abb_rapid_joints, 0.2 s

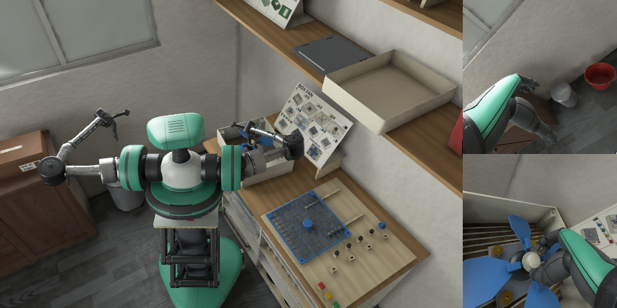R joints 94 68 -111 110 43 -59 82, 513 -319 891, 0 0 -100, 93 -37 0, 39, tips 15 19 124, 24 73 125, 6 73 125, -10 40 66, -22 39 59. L joints 65 113 -49 136 77 -69 58, 365 404 1096, 0 0 -100, -91 -42 0, 96, tips 15 12 123, 21 -106 124, 4 -106 125, -13 -107 122, -28 -104 102. Torso joints 290. Base. Camera -842 -217 2271, 67 1 -74, 1 -100 -1
T_ROB_R: MoveAbsJ [94.3,68.4,-110.7,110.3,42.9,-59.5,82.1], vmax, fine, tool0;
T_ROB_R: g_MoveTo 38.9;
T_ROB_R: Set_thumb [14.8,19.5,124.3];
T_ROB_R: Set_index [24.1,73.3,125.1];
T_ROB_R: Set_middle [6.5,73.4,124.8];
T_ROB_R: Set_ring [-9.9,40.2,65.9];
T_ROB_R: Set_little [-21.7,38.9,59.4];
T_ROB_L: MoveAbsJ [64.9,113.5,-48.6,136.1,77.1,-69.3,57.6], vmax, fine, tool0;
T_ROB_L: g_MoveTo 96.0;
T_ROB_L: Set_thumb [15.1,12.0,123.1];
T_ROB_L: Set_index [21.1,-105.7,124.2];
T_ROB_L: Set_middle [4.0,-106.2,125.3];
T_ROB_L: Set_ring [-12.5,-106.9,121.5];
T_ROB_L: Set_little [-28.1,-104.4,102.2];
Set_torso [289.5];
Set_base [0.0,0.0,0.0];

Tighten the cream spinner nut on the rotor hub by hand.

T_ROB_R: MoveAbsJ [94.3,68.6,-110.8,110.2,42.9,-59.1,82.4], vmax, fine, tool0;
T_ROB_R: g_MoveTo 38.6;
T_ROB_R: Set_thumb [15.0,19.3,124.3];
T_ROB_R: Set_index [24.1,73.0,125.0];
T_ROB_R: Set_middle [6.5,73.5,124.8];
T_ROB_R: Set_ring [-10.4,40.5,65.3];
T_ROB_R: Set_little [-21.5,39.0,59.6];
T_ROB_L: MoveAbsJ [64.9,113.5,-48.6,136.2,77.0,-69.3,57.7], vmax, fine, tool0;
